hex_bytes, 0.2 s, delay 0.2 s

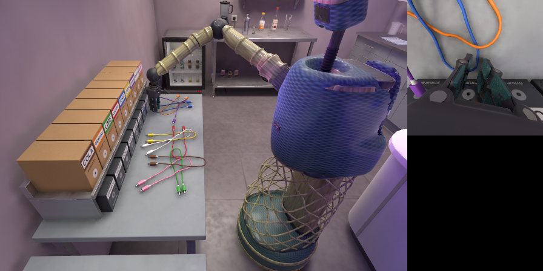R -324 748 1283, -10 99 3, -29 0 -96, 22. Base. Camera 1637, 0 61 79, 100 -1 0

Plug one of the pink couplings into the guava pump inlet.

8087FC838800800800CC8800800800
